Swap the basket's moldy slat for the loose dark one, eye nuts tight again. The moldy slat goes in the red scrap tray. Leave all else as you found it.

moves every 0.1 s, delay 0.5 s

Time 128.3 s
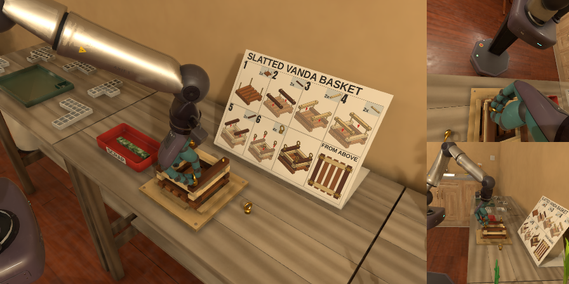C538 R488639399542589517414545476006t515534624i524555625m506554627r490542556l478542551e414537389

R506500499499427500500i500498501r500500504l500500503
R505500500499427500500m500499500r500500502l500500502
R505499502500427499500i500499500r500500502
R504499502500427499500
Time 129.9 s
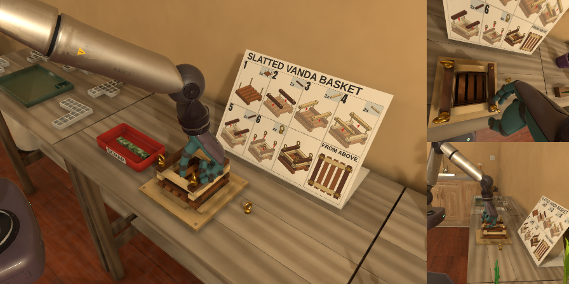C538 R490638400459589480585546527036t515521624i524573626m506573625r490540566l479539560e418534372

R494500498500427500500
R495499496500427500500
R495499495500427500500
R496500494500427500500
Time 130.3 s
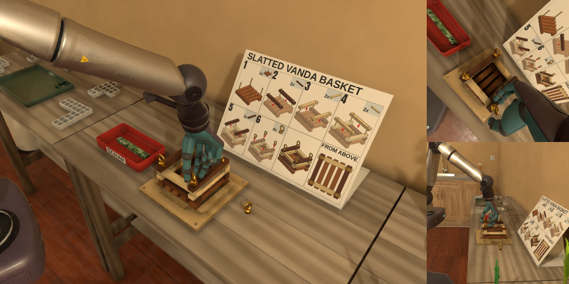C538 R489638400488589455534546582036t515521624i524573626m506573625r490540566l479539560e421534365

R497501494500427500500
R499502494500427501500e512507485
R500502494500430501500e512507486
R500502496500451500500
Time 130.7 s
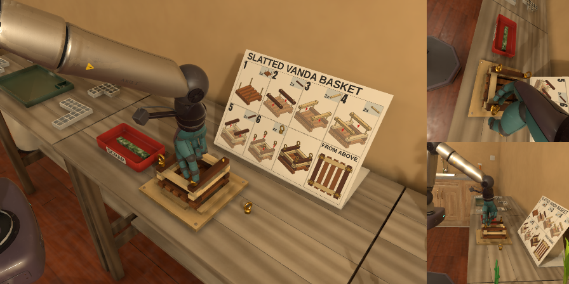C538 R489638400526589462459546579036t515521624i524573626m506573625r490540566l479539560e424535360

R500501497500474500500
hold
hold
hold
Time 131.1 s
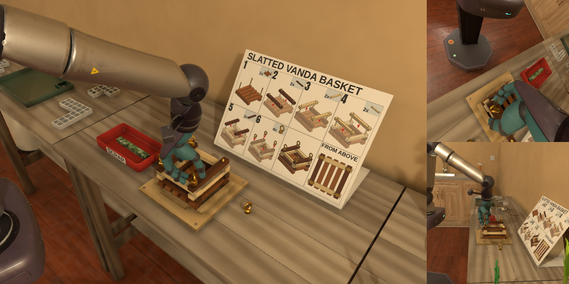C538 R488638399546589491416546529036t515521624i524573626m506573625r490540566l479539560e427537355

hold
Rt500505500i500494500m500495500
hold
Rt500505500i500494500m500495500
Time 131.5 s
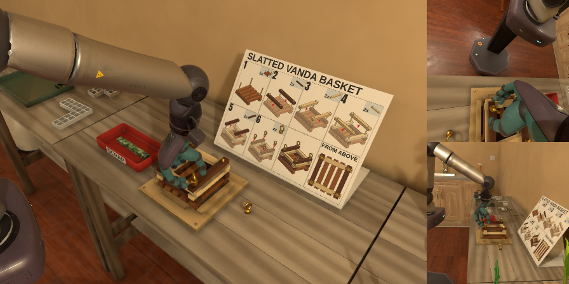C538 R489639399543589516413546481036t515521624i524573626m506573625r490540566l479539560e429538353

Rt500504500i500494500m500495500
Rt500504500i500494500m500495500
Rt500504500i500494500m500495500
Rt500504500i500494500m500495500
Rt500504500i500494500m500495500
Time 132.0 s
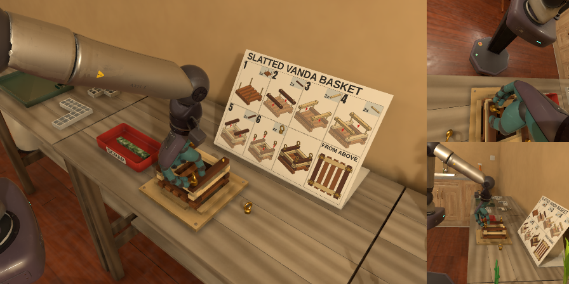C538 R489639399543589516413545481027t515525624i524567626m506568625r490540566l479539560e429538353

Rt500504500i500493500m500495500
Rt500505500i500493499m500495500
Rt500505500i499494499m500495500
R500500500t499500500i499497499m500494499
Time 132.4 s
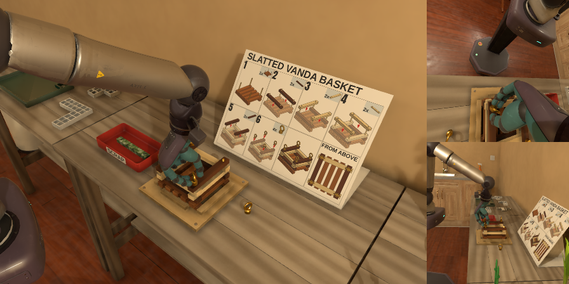C538 R489639399543589516413545481016t515530624i524560626m506562625r490540566l479539560e429538353

R500500500500506500500t500503499i499496499m500498499
R500501501500517500500t501510497i498494498m500496497r500500499l500500499
R501501503500534500500t501517495i498491497m500493496r500500497l500500497
R501500504500552499500t502519493i497491496m499491495
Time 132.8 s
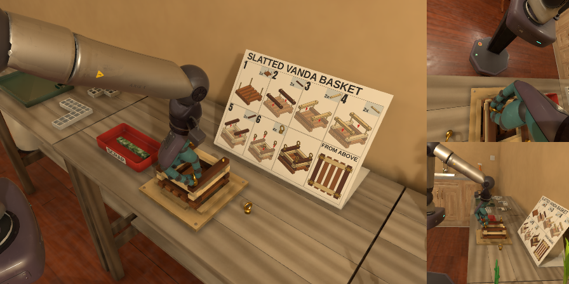C538 R488639399543589515413545481006t515534625i525555626m506557626r490540566l479539560e429538353

R501500505500564499500m499490495r500500497l501500497
R502500505500571499500r500500497
R503501505500573499500t503517494i498490496l500500498
R504501504500573499500r500500497l500500498
R504500502500573499500
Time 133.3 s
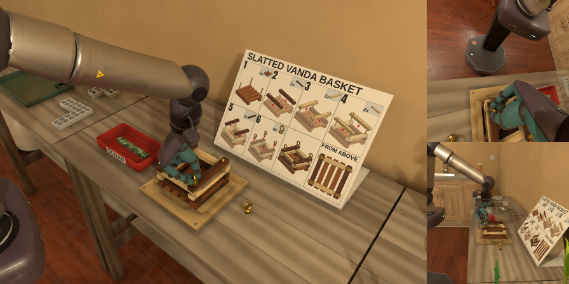C538 R488639399545589508411545496005t515535625i524553626m506557626r490540565l479540558e429538353

R504500500500573498500m500491496r499500497l500501498
R504500500500573498500
R505500499500573499500
R504500498500573499500r500501499l500501498
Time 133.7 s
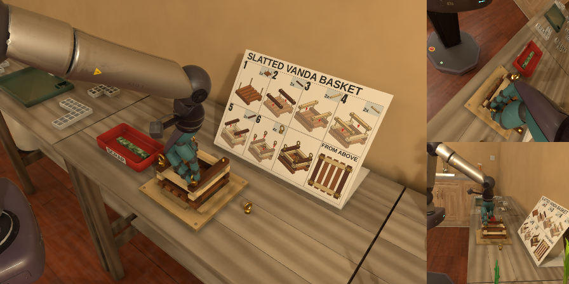C538 R489639400536589473434545560004t514536624i524554626m506556625r491540561l479540555e427537358

R503500497499574499500
R502500496499573500500
R502500495499573500500i496490496r500502499
R501500495499573500500
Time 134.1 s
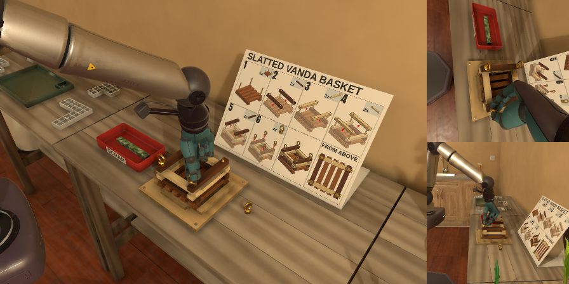C538 R489639400503589454504545589003t514536624i525553626m506556625r490540558l479540553e423535363

R500500495499573500500
R499500495499573500500
R497501495499573501500
R496501495499573501500
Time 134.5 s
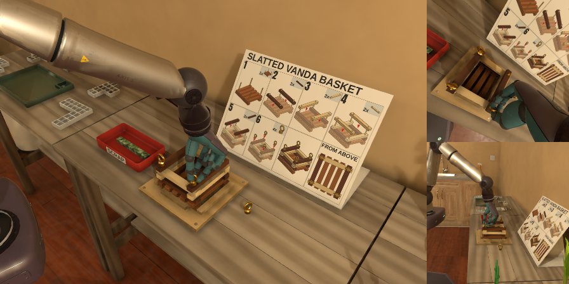C538 R490639399468589468571545555003t514536624i525553626m506556625r490541557l478541551e420534369

R495501496500573501500
R494500497500573501500
R493500498500573501500
R493501500501573501500
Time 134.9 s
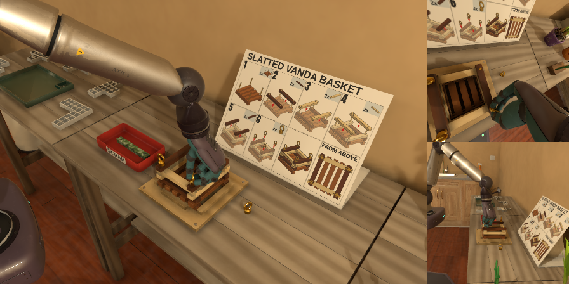C538 R490639399455589500589545491004t514536624i524553626m506556625r490542556l478541551e416534375

R494501501501573501500
R494501502501573501500
R495501503501573501500
R495501505502573501500e502505510
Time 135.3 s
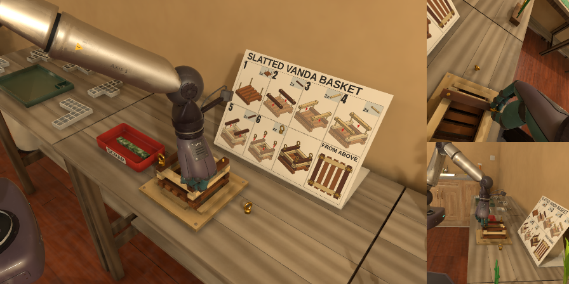C538 R490639398471589534551545427004t514536624i524553626m506556625r490542556l478541551e414535381

R496501505502574500500
R497501505502561500500
R499501503501537500500
R500500501502516500500
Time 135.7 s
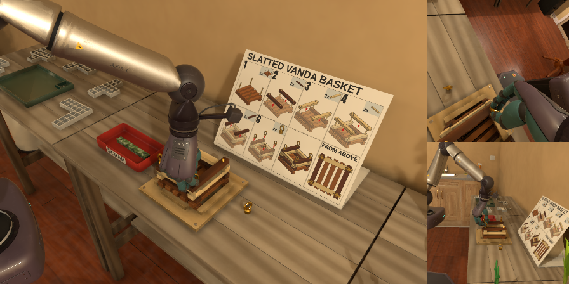C538 R489639398512589543468545417004t514536624i524553626m506556625r490542556l478541551e414536387

hold
hold
hold
R500501499501499499500t501509497i499495498m500495498
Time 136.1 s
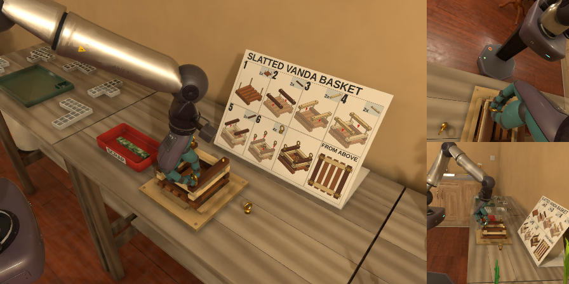C538 R488639399540589520416545468004t514536624i524553626m506556625r490542556l478541551e414538390

R500500499501496499500t501500500i500501500m500499500
R501500499501488499500t500498500i500502500m500502500
R501499498500477499500t500496500i500504500m500505500
R502497497500459499500t500490500i501514500m500511500r500499502l500499501
